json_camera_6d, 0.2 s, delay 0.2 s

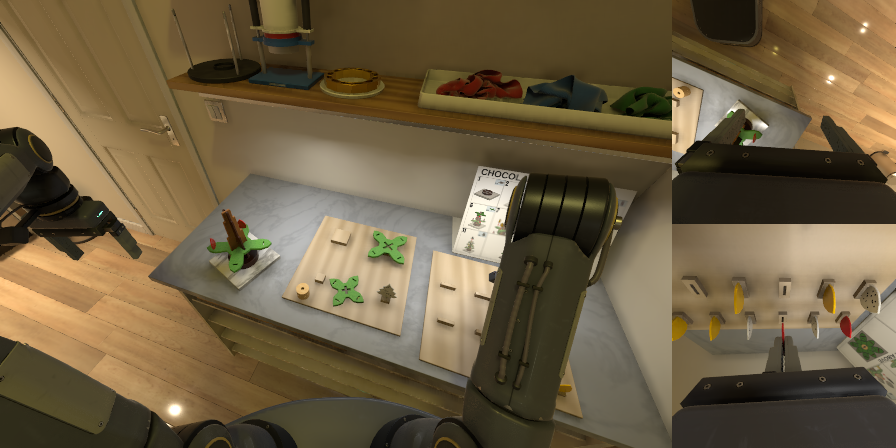R 555 214 685, 56 67 49, 22 -69 69, 2. L -473 58 534, 0 70 71, -100 2 -2, 110. Base. Camera 1585, 0 -70 -71
{"right": {"position": [0.555, 0.214, 0.685], "rotation": [-0.797, 0.277, 0.537, 0.221, -0.693, 0.686], "gripper": 0.002}, "left": {"position": [-0.473, 0.058, 0.534], "rotation": [0.025, 0.709, -0.705, -1.000, 0.017, -0.018], "gripper": 0.110}, "base": [0.000, 0.000, 0.000]}

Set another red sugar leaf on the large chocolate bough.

{"right": {"position": [0.495, 0.177, 0.674], "rotation": [-0.815, 0.442, 0.375, -0.062, -0.710, 0.702], "gripper": 0.005}, "left": {"position": [-0.473, 0.059, 0.534], "rotation": [0.025, 0.709, -0.704, -1.000, 0.017, -0.018], "gripper": 0.110}, "base": [0.000, 0.000, 0.000]}
